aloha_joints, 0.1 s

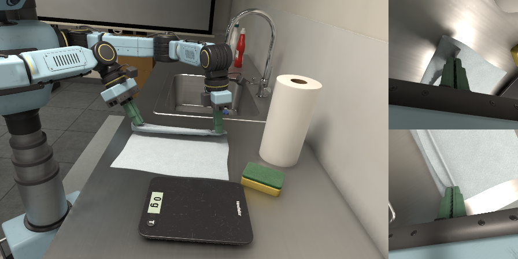R joints 94 -15 -89 82 -117 80 72, 413 225 961, 47 25 -85, 46 -89 0, 2. L joints 93 45 -84 63 84 -88 78, 594 390 962, 18 2 -98, 86 -50 15, 2. Torso joints 213. Camera 1020 -154 1332, -61 63 -48, 69 72 8
[1.617, 0.794, -1.463, 1.105, 1.463, -1.542, 1.360, 0.02, 1.637, -0.267, -1.550, 1.428, -2.042, 1.396, 1.259, 0.02, 0.213]

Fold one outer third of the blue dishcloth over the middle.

[1.619, 0.776, -1.515, 1.109, 1.460, -1.484, 1.505, 0.00, 1.621, -0.276, -1.577, 1.409, -2.064, 1.433, 1.356, 0.02, 0.209]
